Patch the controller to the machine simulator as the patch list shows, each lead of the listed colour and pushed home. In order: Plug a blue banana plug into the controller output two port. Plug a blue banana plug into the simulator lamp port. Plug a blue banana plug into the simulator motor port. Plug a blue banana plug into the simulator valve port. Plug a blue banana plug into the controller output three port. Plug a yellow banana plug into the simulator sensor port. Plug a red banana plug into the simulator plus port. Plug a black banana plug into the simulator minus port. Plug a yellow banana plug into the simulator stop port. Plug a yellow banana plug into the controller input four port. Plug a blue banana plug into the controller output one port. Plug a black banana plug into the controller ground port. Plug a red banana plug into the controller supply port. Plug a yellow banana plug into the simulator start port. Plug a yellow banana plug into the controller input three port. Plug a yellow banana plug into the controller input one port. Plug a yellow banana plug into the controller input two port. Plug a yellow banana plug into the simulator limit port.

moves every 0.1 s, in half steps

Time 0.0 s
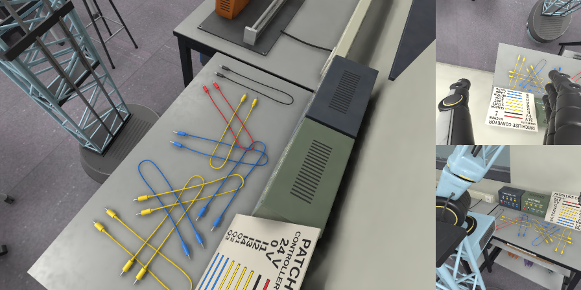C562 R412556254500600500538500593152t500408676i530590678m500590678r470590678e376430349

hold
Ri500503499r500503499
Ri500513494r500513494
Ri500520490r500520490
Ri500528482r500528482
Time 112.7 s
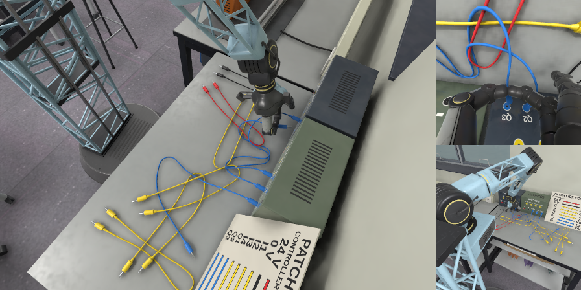C562 R558669356538591484540500592000t500488659i530594677m500507661r470598675e462516341

R502504493500498500500t500513492
R505506491t500513491m500480486
R507506489r500498501
R504504492
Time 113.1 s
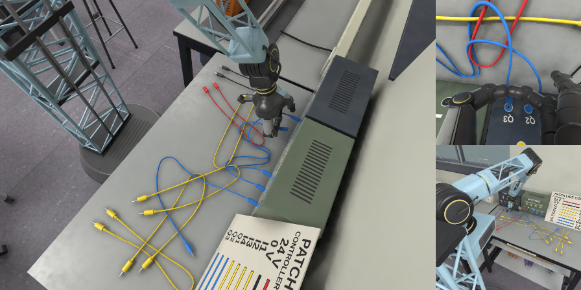C562 R559670354538591484539500592000t500489659i530594677m500507661r470595676e463517342

R501502494t500514491m500479486
R500500497m500479485
Rt500514490m500478485
Rm500478484
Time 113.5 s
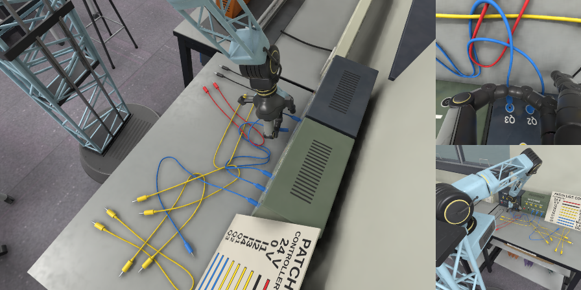C562 R559671353538591484539500592000t500489659i530594677m500507661r470594677e463518342

Rt500515490
Rm500477484
Rt500515489m500477483
Rm500476483
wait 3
R502498496
R503496495
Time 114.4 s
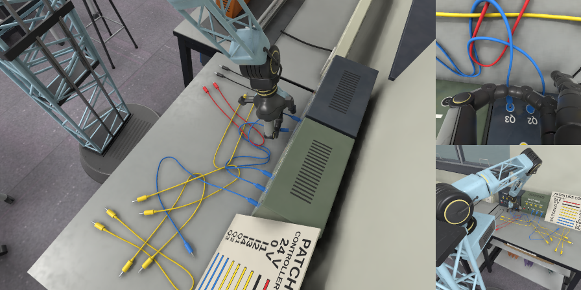C562 R559670353538591484539500592000t500489659i530594677m500507661r470594677e463518342

R506498495
R509500498e500506500
R508498501
R505494503
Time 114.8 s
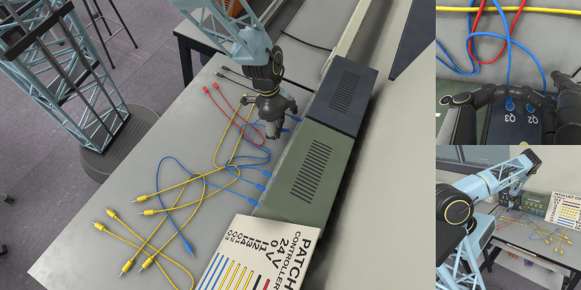C562 R561670353538591484539500592000t500489659i530594677m500507661r470594677e463518342

R505490506t500514490m500478485
R506492508t500516489m500476483
R506492508
R508490507
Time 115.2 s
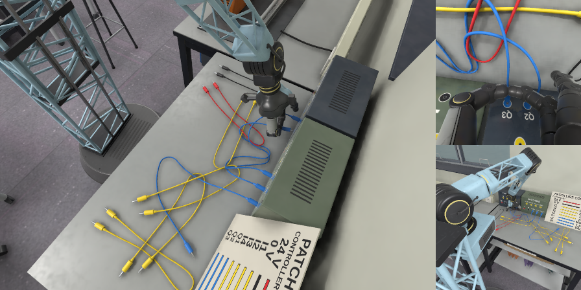C562 R561668355538591484539500592000t500489659i530594677m500507661r470594677e464517342

R509490505
R509490505
R511492504
R512496498
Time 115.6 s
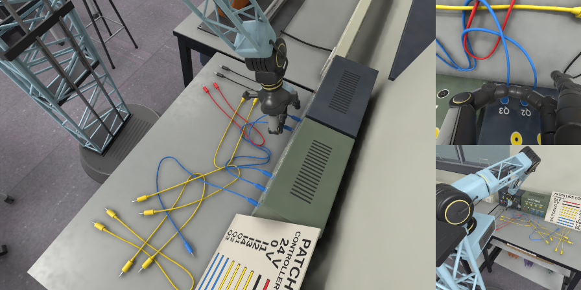C562 R562667356538591484540500592000t500489659i530594677m500507661r470594677e464516343

R513498494
R513498494
R515498493
R517500492
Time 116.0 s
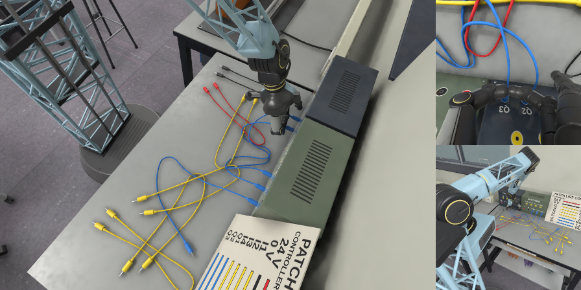C562 R564667355537591484540500592000t500489659i530594677m500507661r470594677e465516344

R518500491
hold
hold
hold
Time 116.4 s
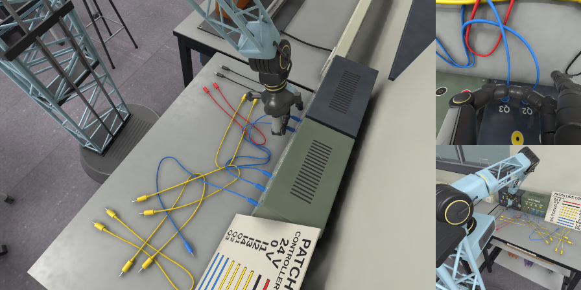C562 R564667354537591484540500592000t500489659i530594677m500507661r470594677e465517345

R508500497t500514490i500502499m500477484r500501499
R503498500t500506494i500511494m500488490r500511494
R503492500500500500500t500494497i500520488m500505496r500517491
R504484499t500487500i500526484m500515499r500523486
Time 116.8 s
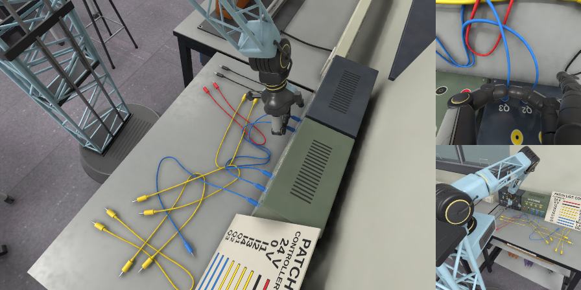C562 R565666355537591484540500592000t500487657i530607669m500509658r470606670e465516345

R504476499t500486501i500520487m500516500r500519487e495484497
R500470500t500488501i500513490m500513502r500515488e492480493
R488466504t500495500m500505501
R477462513500498500500m500501500
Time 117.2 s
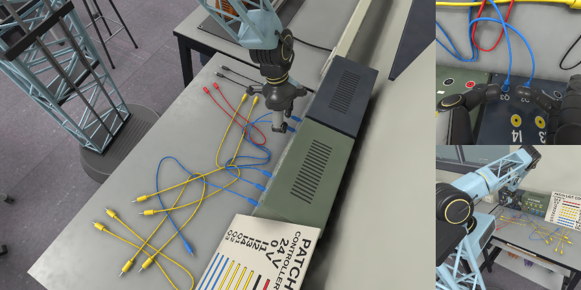C562 R563659355538591484540500592025t500475658i530622660m500523660r470624657e464511344

R478468515501490502500i500504496r500502499
R482474512502480503500
R476478514505468506500
R469476522508458507500e483458495
